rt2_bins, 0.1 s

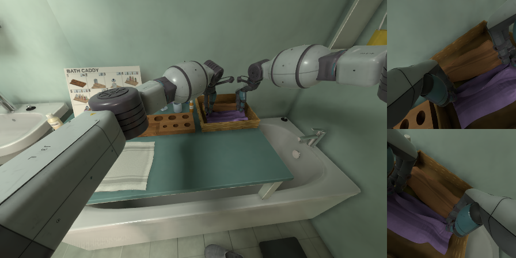R 934 -368 60, -26 -1 -97, 97 1 -26, 0, tips 22 42 154, 31 63 155, 5 64 154. L 932 -176 58, -26 0 -97, -97 -2 26, 0, tips 22 -46 154, 31 -63 155, 6 -61 154. Base. Head -6 41. Camera 240 -8 526, 75 -7 -66, -10 -100 0

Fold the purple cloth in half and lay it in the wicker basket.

0 128 128 128 128 128 128 255 126 109 134 129 145 132 128 140 130 128 128 128 128 128 128 255 127 148 134 129 112 132 128 116 130 128 128 128 128 128
